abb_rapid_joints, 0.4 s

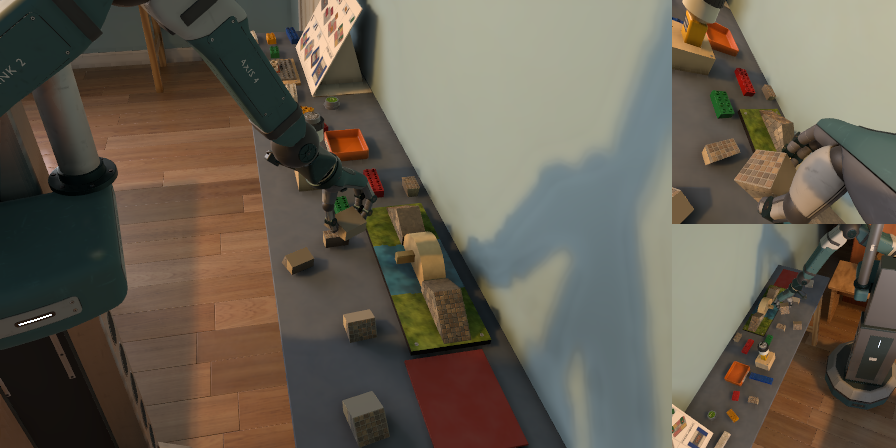R joints -104 52 99 -8 -6, -95 587 923, 6 2 -100, -32 95 0, 45, tips 15 16 124, 21 75 125, 4 76 125. Torso joints 761. Base. Camera 666 263 1565, -73 29 -62, 36 93 1
MoveAbsJ [-103.8,51.9,99.2,-8.3,-5.9], vmax, fine, tool0;
g_MoveTo 44.6;
Set_thumb [15.2,16.0,124.1];
Set_index [21.2,75.4,125.3];
Set_middle [4.0,75.8,125.1];
Set_torso [761.1];
Set_base [0.0,0.0,0.0];

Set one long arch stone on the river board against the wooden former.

MoveAbsJ [-103.9,51.9,99.2,-8.2,-5.8], vmax, fine, tool0;
g_MoveTo 29.9;
Set_thumb [16.4,35.0,120.7];
Set_index [20.3,61.8,122.3];
Set_middle [4.2,68.3,123.3];
Set_base [78.8,1.1,1.6];
